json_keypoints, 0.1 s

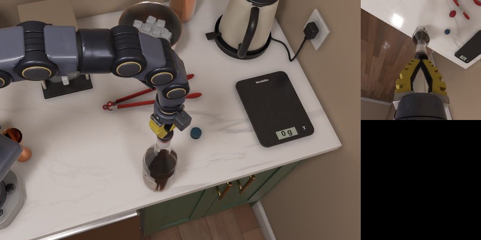R 336 246 1239, 0 0 -100, 34 94 0, 0. Camera 444 -55 1933, -11 42 -90, 89 45 10
{"arm": {"points": [336.3, 246.1, 1358.7, 332.7, 236.5, 1238.7, 339.6, 255.3, 1238.7]}}

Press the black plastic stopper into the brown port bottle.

{"arm": {"points": [336.3, 246.2, 1357.7, 332.7, 236.4, 1237.7, 339.7, 255.4, 1237.7]}}
